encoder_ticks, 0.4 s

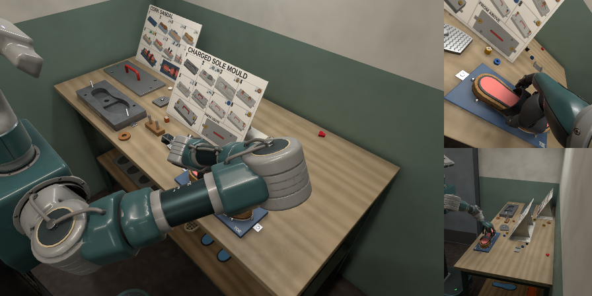R joints 108 35 -126 128 46 -67 107, 465 -55 64, -1 -1 -100, 100 0 -1, 71, tips 15 4 125, 24 89 126, 7 90 125, -10 39 63, -22 39 58. Torso joints 679. Base. Camera 46 -519 772, 52 52 -68, 70 -71 -1
3275,2444,617,3504,2576,1281,3267,71,15,4,125,24,89,126,7,90,125,-10,39,63,-22,39,58,679,0,0,2048

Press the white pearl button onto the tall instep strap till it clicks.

3368,2471,675,3524,2712,1262,3192,70,15,4,125,24,89,126,7,90,125,-10,40,65,-22,39,60,679,0,0,2048
